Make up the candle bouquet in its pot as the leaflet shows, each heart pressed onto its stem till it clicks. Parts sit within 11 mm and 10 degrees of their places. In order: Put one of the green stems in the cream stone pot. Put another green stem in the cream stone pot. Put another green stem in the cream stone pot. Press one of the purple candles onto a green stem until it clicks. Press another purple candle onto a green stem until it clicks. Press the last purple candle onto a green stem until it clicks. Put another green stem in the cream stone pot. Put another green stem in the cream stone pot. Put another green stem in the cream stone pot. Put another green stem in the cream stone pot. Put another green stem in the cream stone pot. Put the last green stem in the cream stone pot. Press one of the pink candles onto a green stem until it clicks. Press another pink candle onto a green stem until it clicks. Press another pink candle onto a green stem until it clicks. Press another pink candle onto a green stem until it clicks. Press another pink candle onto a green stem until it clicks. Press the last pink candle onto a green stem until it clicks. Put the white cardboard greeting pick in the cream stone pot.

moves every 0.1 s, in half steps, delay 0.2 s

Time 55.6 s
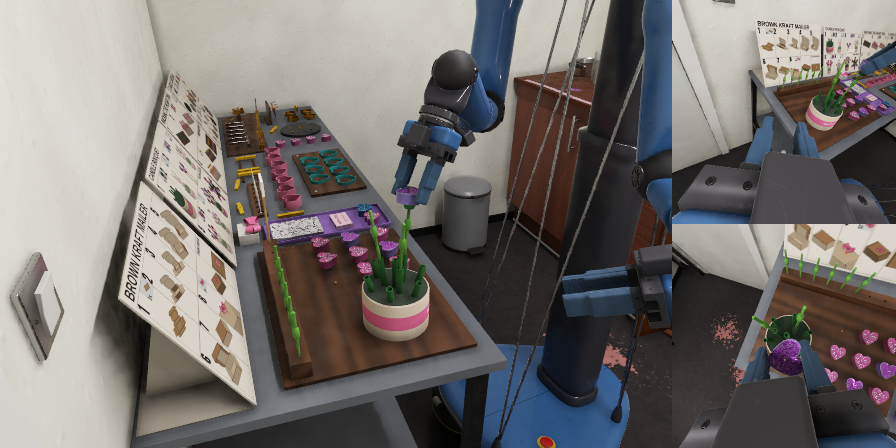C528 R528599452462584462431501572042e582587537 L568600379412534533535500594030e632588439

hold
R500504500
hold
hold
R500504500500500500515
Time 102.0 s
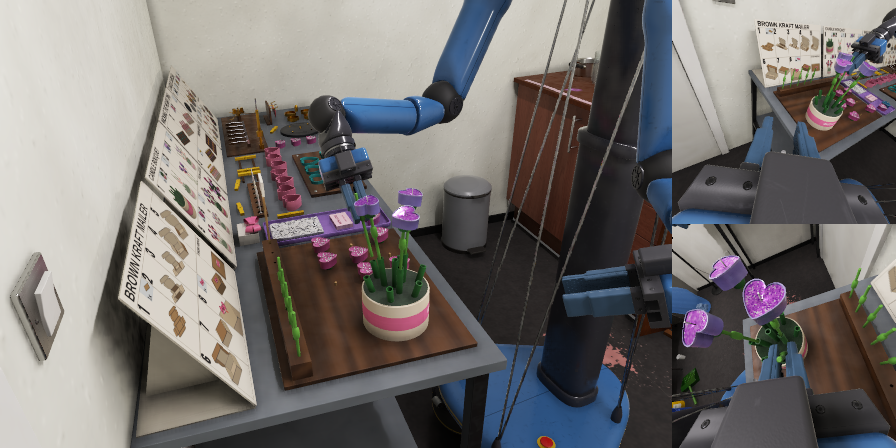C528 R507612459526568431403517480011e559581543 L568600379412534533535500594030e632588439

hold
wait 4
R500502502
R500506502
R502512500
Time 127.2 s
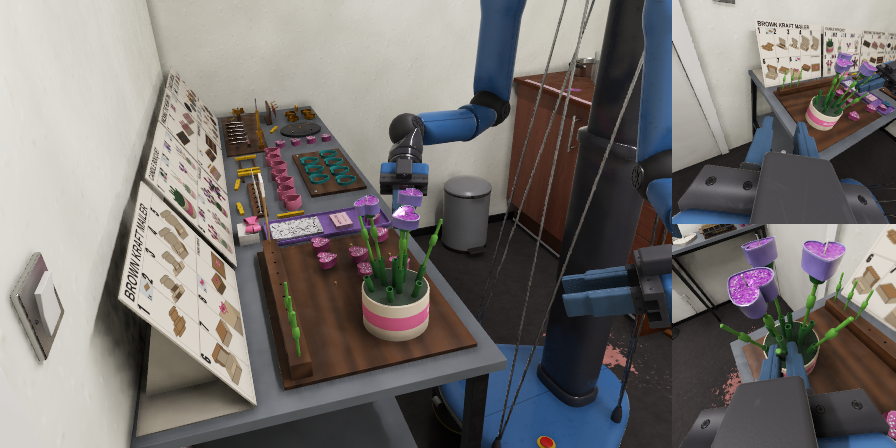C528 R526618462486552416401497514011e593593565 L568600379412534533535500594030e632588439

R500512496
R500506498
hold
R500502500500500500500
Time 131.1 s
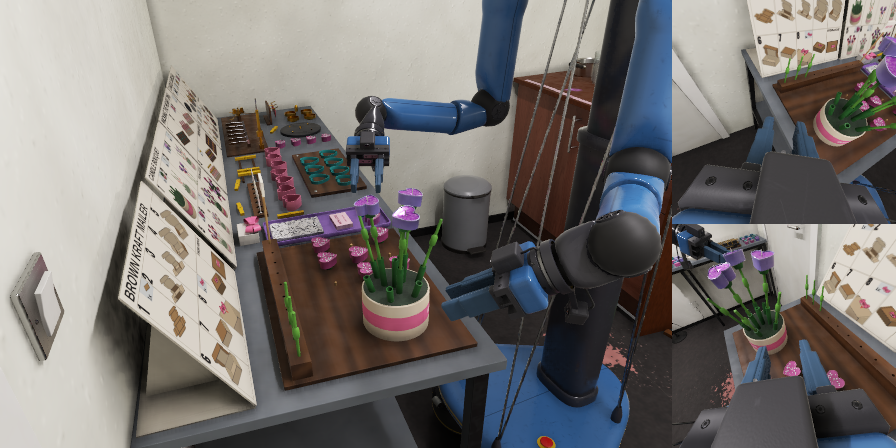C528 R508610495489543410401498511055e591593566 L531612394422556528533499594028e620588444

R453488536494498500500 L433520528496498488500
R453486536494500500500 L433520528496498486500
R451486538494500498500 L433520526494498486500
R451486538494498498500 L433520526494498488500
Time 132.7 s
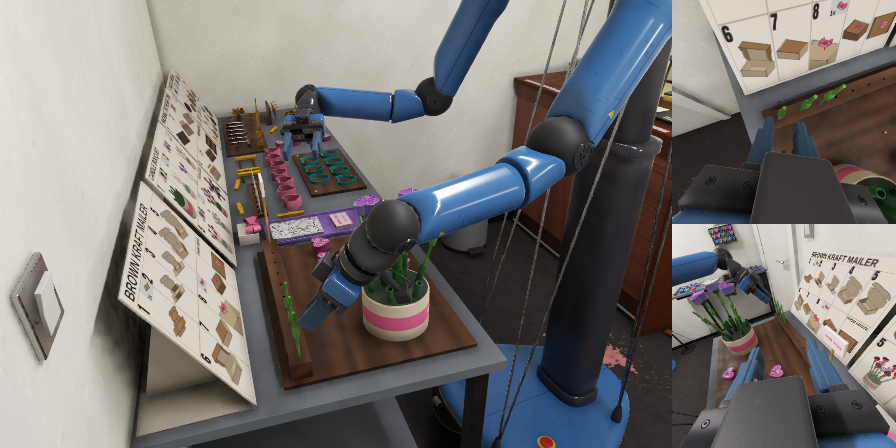C528 R474600522493529404400501508057e559585571 L482632413442580517529500596028e586573440

R500500500
L500500500
L496506500
L490512500
L484520503
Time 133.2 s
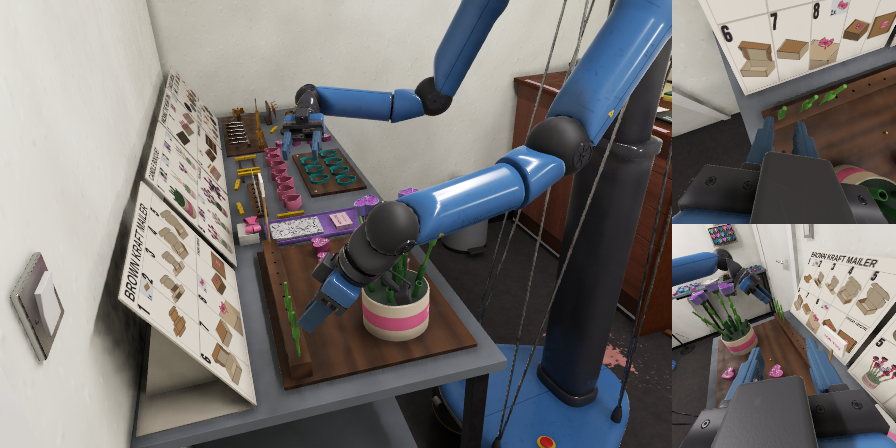C528 R474600522493529405400501508057e559585571 L482632413442580517529501596028e585573440

L478526503
L478528505
L478526505
L484520505
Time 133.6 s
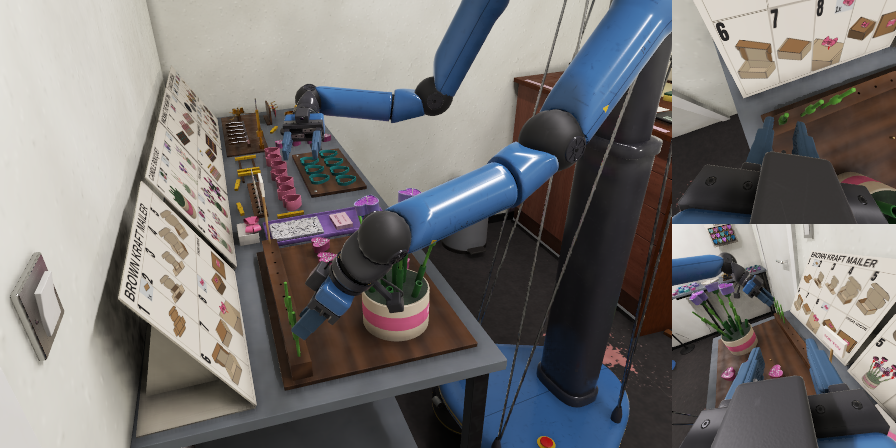C528 R475600522493529405400500508057e559585571 L478637414442579517529500596028e579567438

L490514502
hold
hold
hold
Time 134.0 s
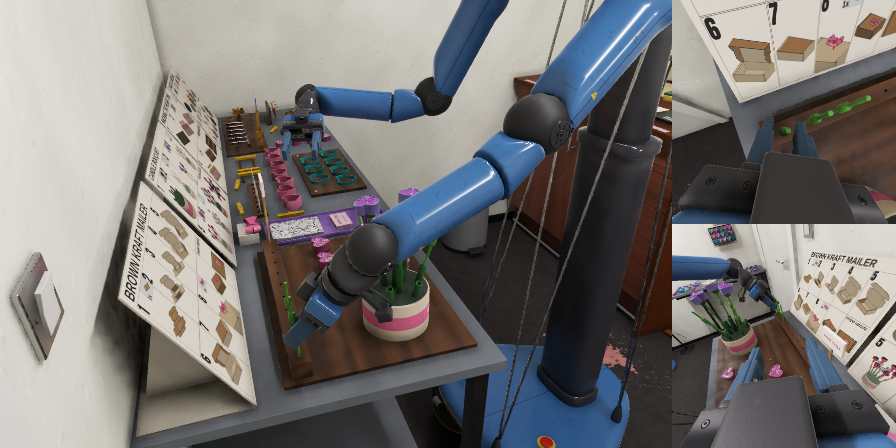C528 R474600522493529405400501508057e559585571 L474641415442579517529500596028e574562437

L502500500500500500495
hold
hold
L500498500500500500505
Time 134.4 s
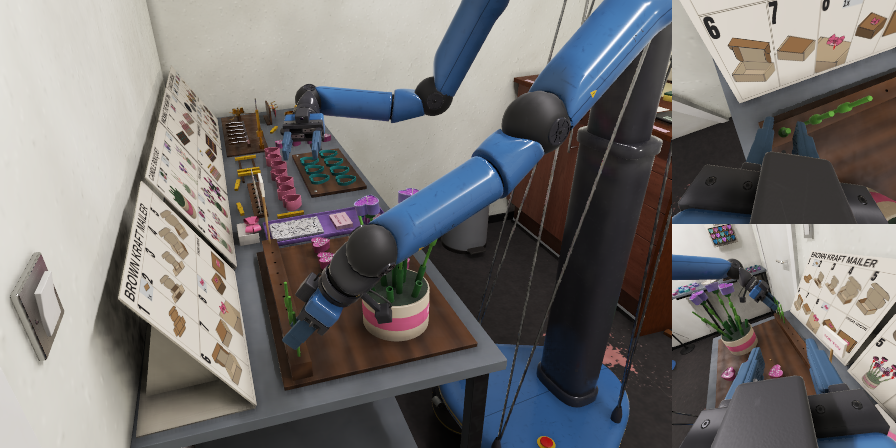C528 R475600522493529405400500508057e559585571 L475641414442579517529500596028e574562437

L500498500500500500505
L500500500500500500505
L500498500500500500505
L500498500500500500505
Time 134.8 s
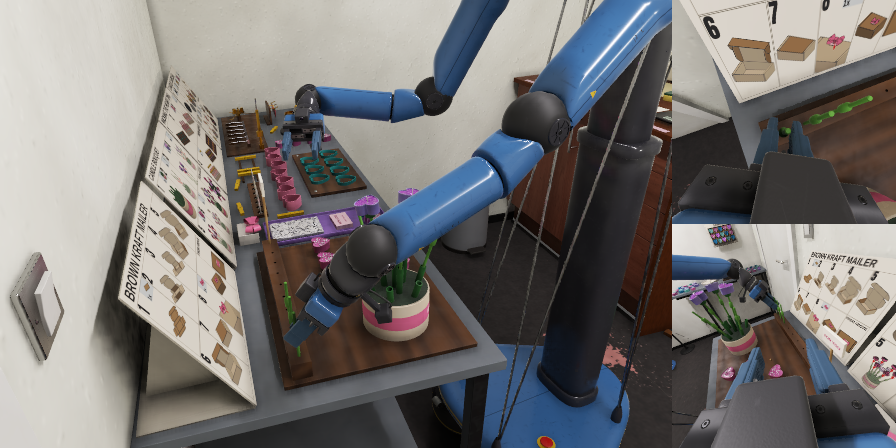C528 R474600522493529405400501508057e559585571 L475641414442580517529500596017e574562437

L500500500500500500505
L500500500500500500505
L500500500500500500505
hold
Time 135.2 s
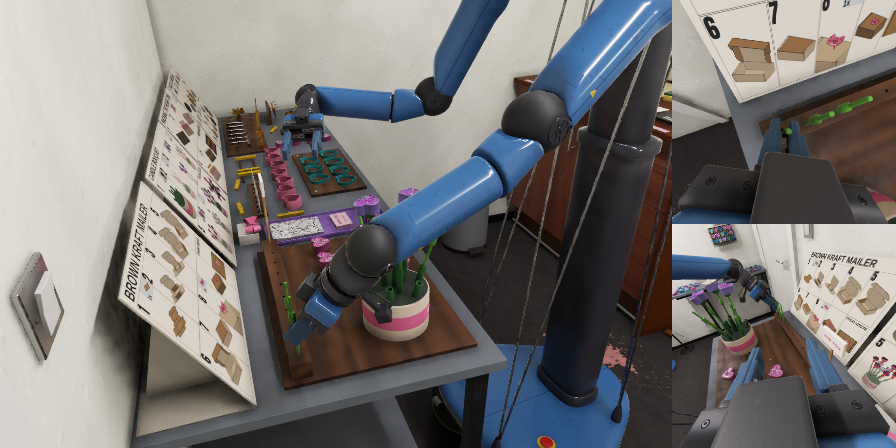C528 R474600522493529405400500508057e559585571 L474641414442580517529500596011e574561437

hold
L500492500
L500482500
L500470500
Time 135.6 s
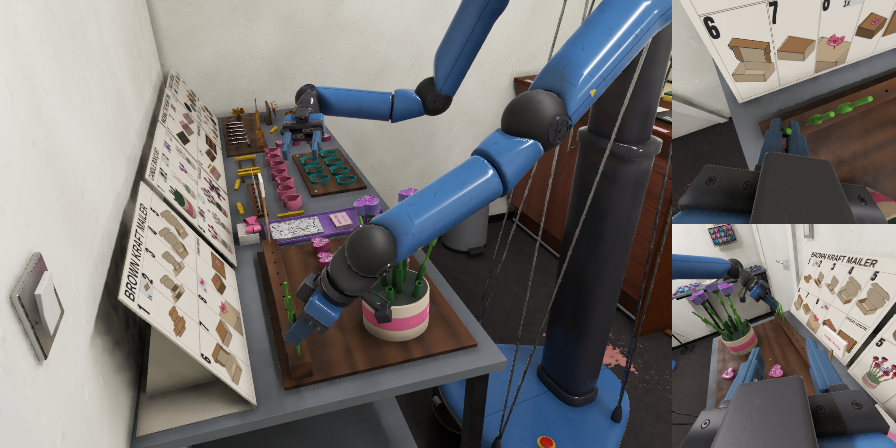C528 R474600522493529405400501508057e559585571 L474641414442580517529500596011e574562437

L502460500
L502456500
L502456500
L508454500502504500500
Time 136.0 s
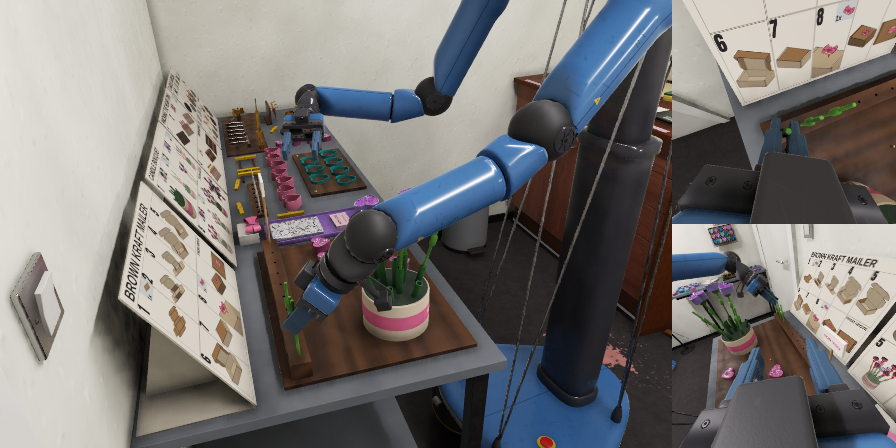C528 R474600522493529405400501508057e559585571 L475633414442580517529500596011e578567439

L520452499504508498500
L540454503508516496500
L558458508512524496500
L567464514514530498500
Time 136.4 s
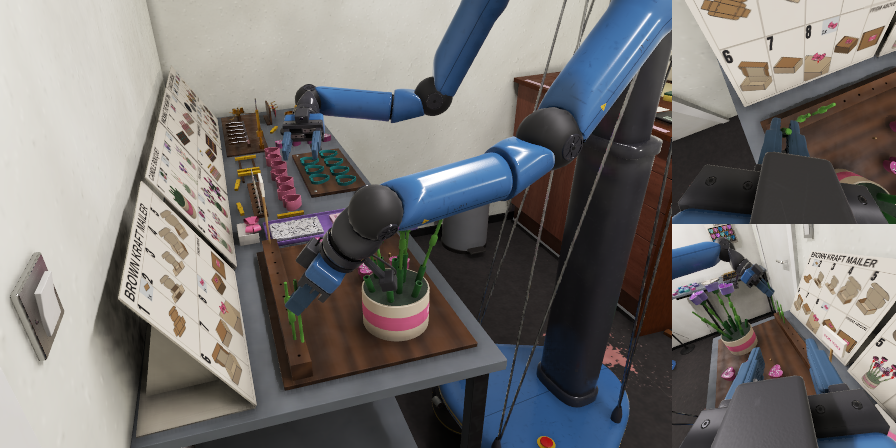C528 R474601522493529404400501508057e559585571 L479622414444580523535497594011e583570439

L567468518514530498500
L563472522514530500500
L561474526516530499500
L561476526516530499500
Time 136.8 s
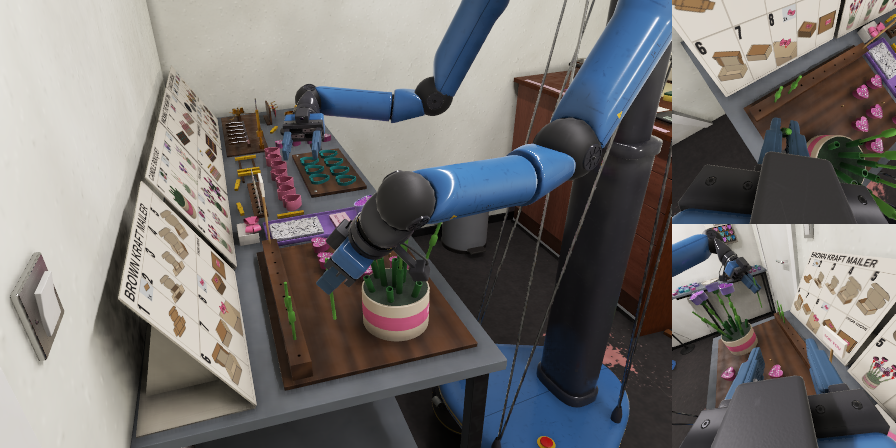C528 R475600522493529405400500508057e559585571 L494615418452577542554488583011e589574437

L561480526516528501500
L559484528516526503500
L555486526516524503500
L545494520514518502500
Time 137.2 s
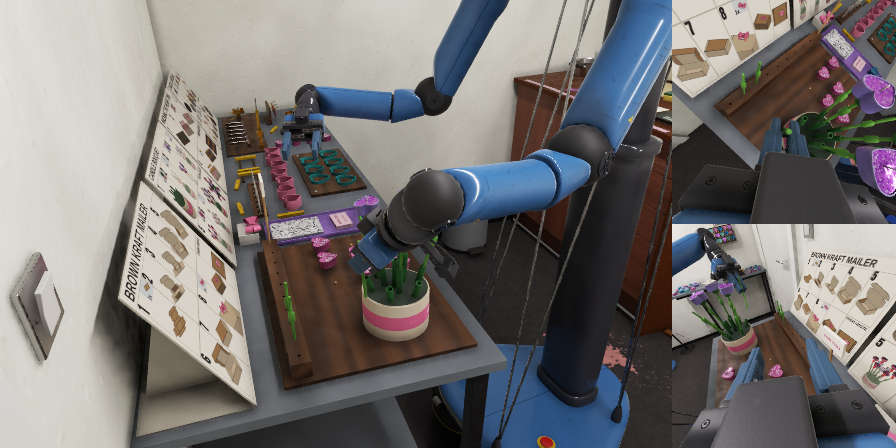C528 R474600522493529405400501508057e559585571 L507611424462571559570480569011e594576436

L533504517510512502500
L516510511
L506512506502502500500
L502508504
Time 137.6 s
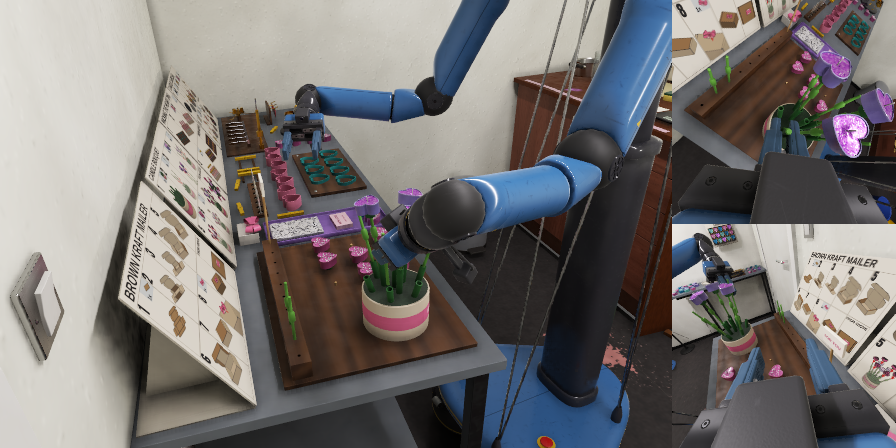C528 R475600522493529405400500508057e559585571 L514611427467566567576477560011e597578437

hold
L500500500
hold
L500500500
L500504500
L500506500
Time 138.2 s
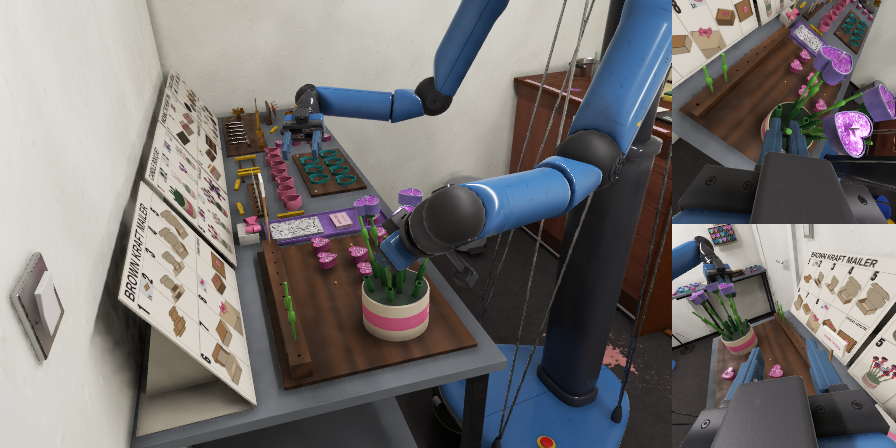C528 R475600522493529405400500508057e559585571 L515612428467566568577476560011e597578437

L500508500
L500510502
L502512504
L502514504
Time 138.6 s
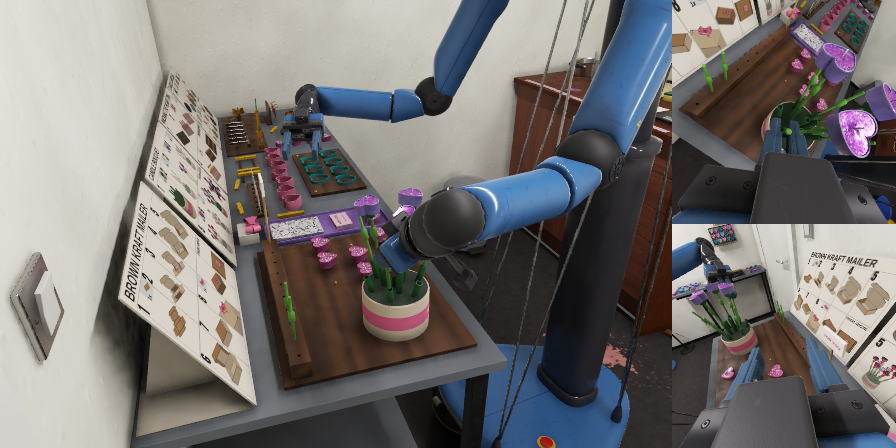C528 R474600522493529405400501508057e559585571 L514614428467566568577476560011e597578437

L502516504
L502516504
L502516504
L502516504
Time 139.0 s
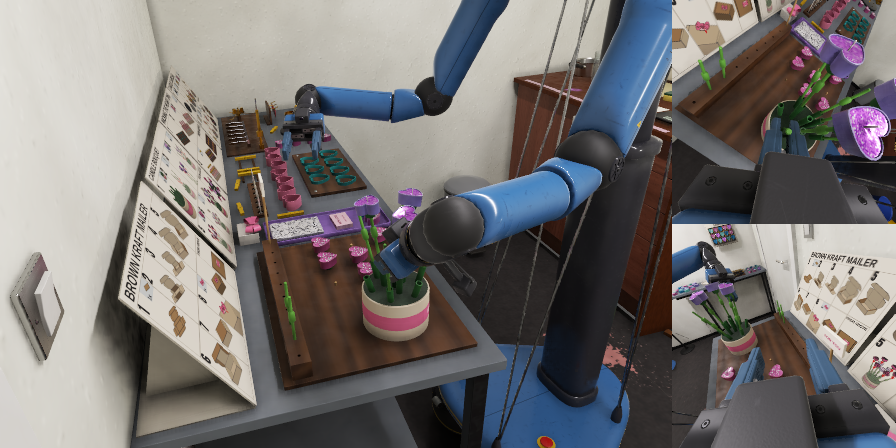C528 R475600522493529405400500508057e559585571 L515617429468566568577476560011e598579438

L502514504
L500512504
hold
hold
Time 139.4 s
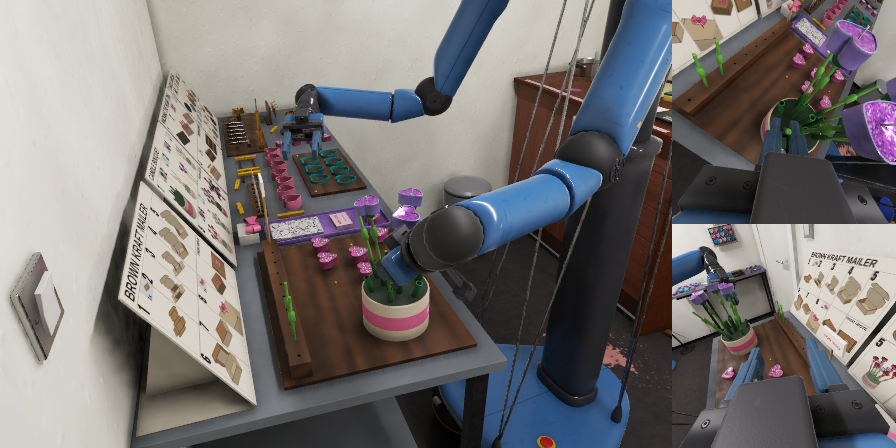C528 R474600522493529405400501508057e559585571 L515620430467566568577476560011e598579438

L502502500500500500515
hold
hold
hold
L500498500
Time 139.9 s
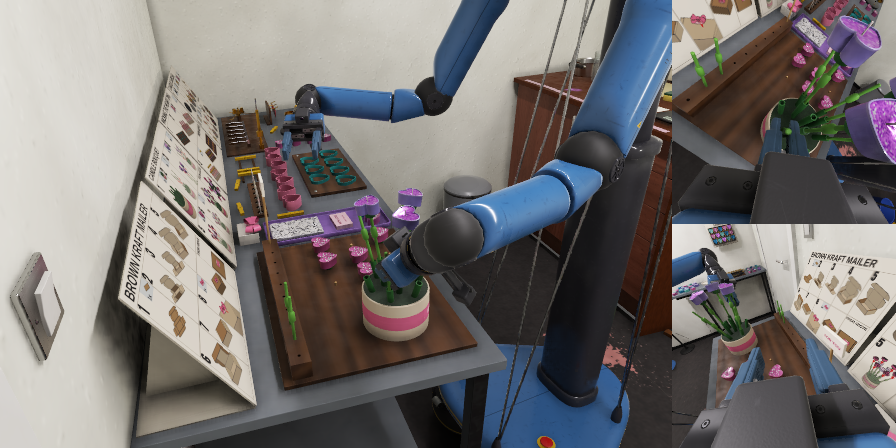C528 R474600522493529405400500508057e559585571 L515621430467566568577476560024e598580438

L502492496
L506488492
L509482484
L511478476
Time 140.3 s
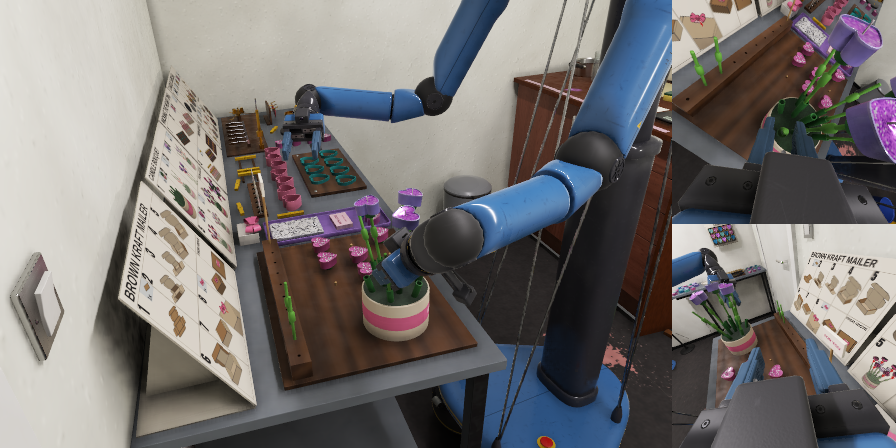C528 R474600522493529405400501508057e559585571 L515620429468566568577476560026e598579438

L511474474
L511474474
L509480480
L508488488
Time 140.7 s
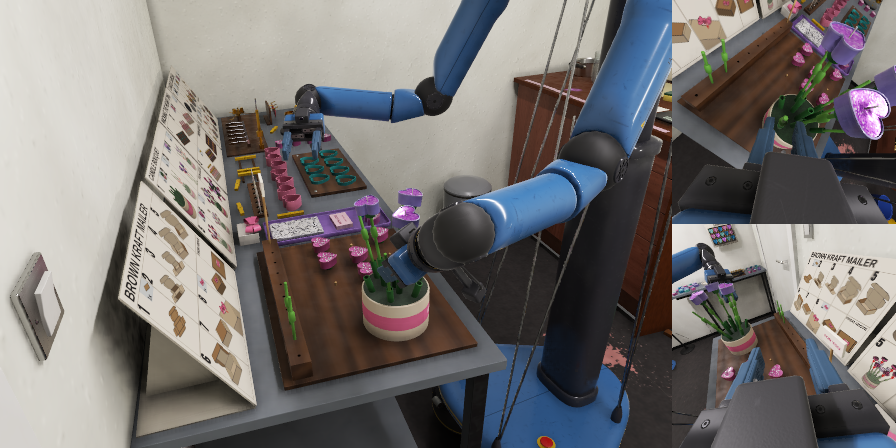C528 R474600522493529405400500508057e559585571 L518615424467566568577476560026e598578435

L504494496
hold
hold
hold
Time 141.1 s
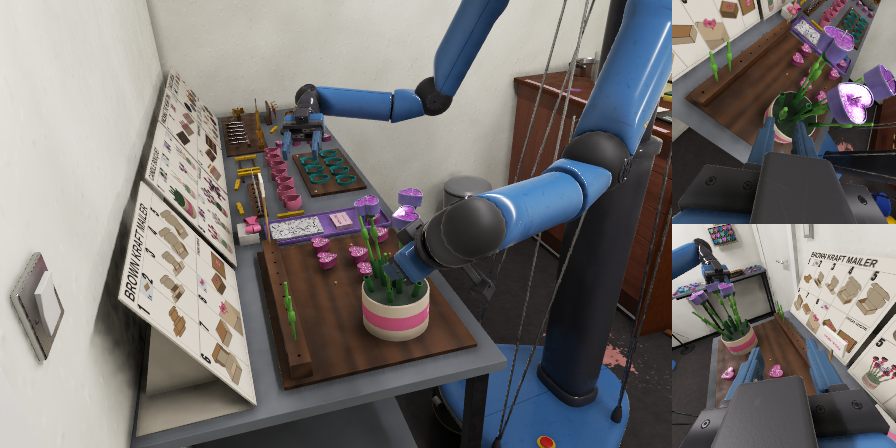C528 R475600522493529405400500508057e559585571 L519613422467566568577476560026e598578434

L502504492498500500500
L501508482496498498500
L497514470492494496500
L491520460488490494500
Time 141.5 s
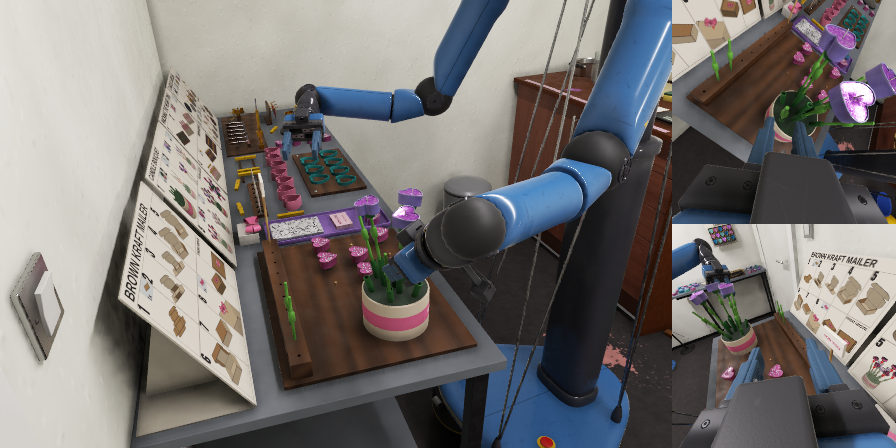C528 R474600522493529405400501508057e559585571 L519614420467567567576477561026e598578434

L474524457486486492500
L455528460482482493500
L437524474482478493500
L426520491482476495500
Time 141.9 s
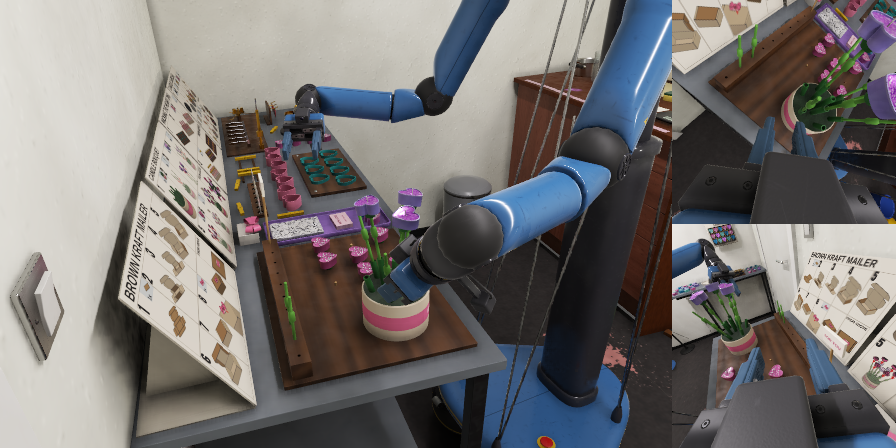C528 R475600522493529405400500508057e559585571 L513619411465575556568480570026e594574431

L422516507484478497500
L425514519484478497500
L427512529484476499500
L429508534484476501500
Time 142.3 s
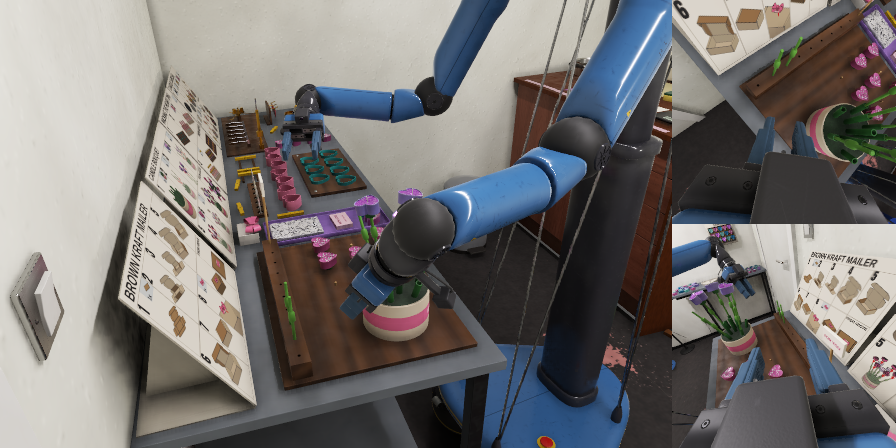C528 R474600522493529405400501508057e559585571 L497624411460583540555487583026e586570433

L437510540486476502500
L445514544486476504500
L459520535488482504500
L471524525494490502500
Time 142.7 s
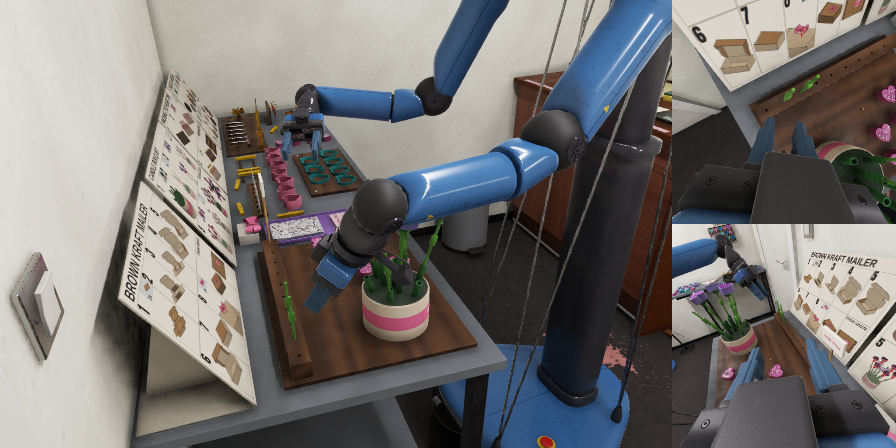C528 R474600522493529405400501508057e559585571 L483626420453586522539497592026e582571441

L482524513498496502500
L490518504
hold
L500502500
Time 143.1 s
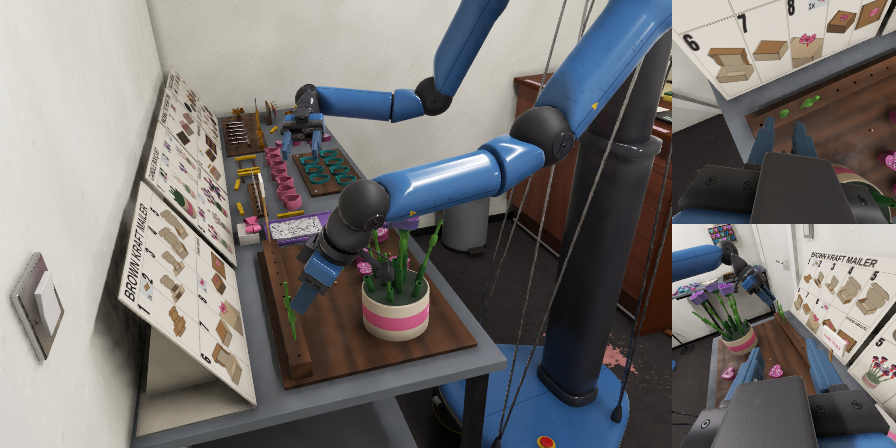C528 R474600522493529405400501508057e559585571 L478631423451586518535500594026e580569443

hold
hold
L496504502
L492512504
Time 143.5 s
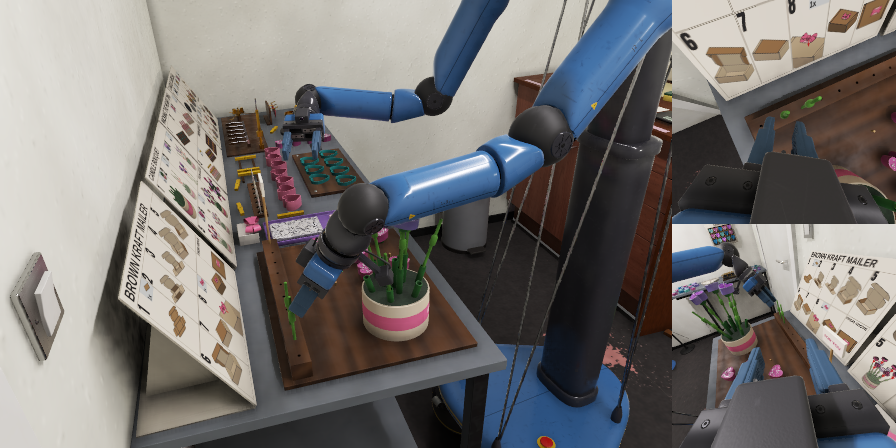C528 R475600522493529405400500508057e559585571 L478632423451585518535500594026e579569443

L488518504
L484524507
L482528507
L482526507
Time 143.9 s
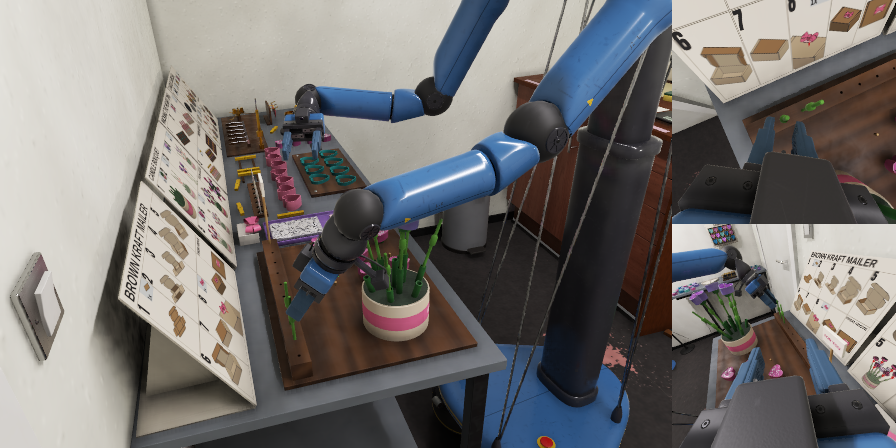C528 R474600522493529405400500508057e559585571 L475636424451585518535500594026e576566443

L488520506
L492512504
L496506500
hold
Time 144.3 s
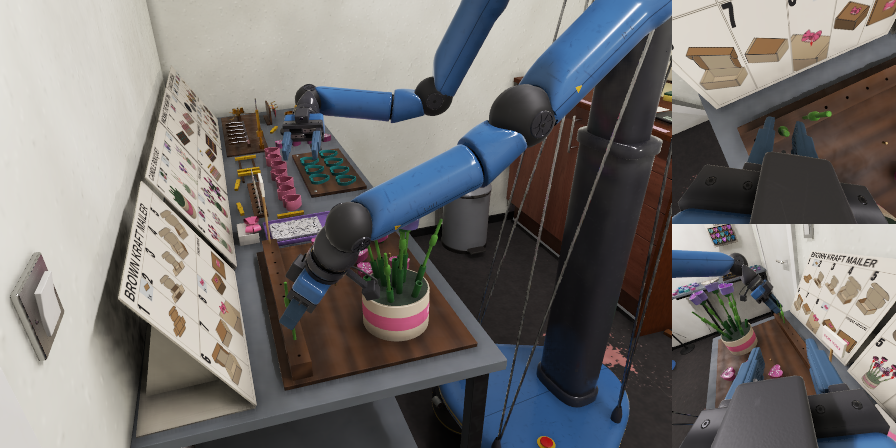C528 R474600522493529405400501508057e559585571 L472641425451585518535500594026e570559441

hold
L502498500500500500495
hold
hold
